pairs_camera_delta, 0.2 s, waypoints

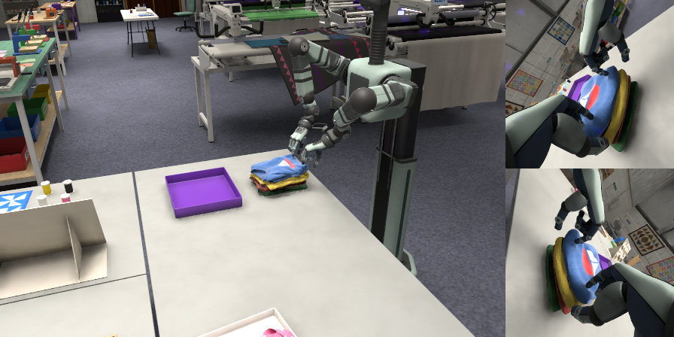R 195 -70 1942, -17 92 36, -56 20 -80, 22, tips 12 15 104, 13 64 106, 5 36 62, -9 33 56. L 239 -20 1833, -17 91 37, 97 23 -12, 23, tips 13 -15 105, 13 -64 105, 5 -37 62, -8 -34 55. Base. Camera 893, -3 -90 -44

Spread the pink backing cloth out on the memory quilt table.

R: position x=+1 y=-11 z=-4 rotation rx=+1.8 ry=+1.6 rz=-3.4 grip=-1 thumb thumb_x=+0 thumb_y=+0 thumb_z=+0 index index_x=+0 index_y=+0 index_z=-1 middle middle_x=+0 middle_y=+0 middle_z=+0 ring ring_x=+0 ring_y=+1 ring_z=+0 | L: position x=+1 y=-10 z=-5 rotation rx=+0.7 ry=+1.7 rz=-3.4 grip=+1 thumb thumb_x=+0 thumb_y=+0 thumb_z=+0 index index_x=+0 index_y=-1 index_z=+0 middle middle_x=+0 middle_y=+0 middle_z=+0 ring ring_x=+0 ring_y=+0 ring_z=+0 | base forward=+0 left=+0 turn_left=+0.0
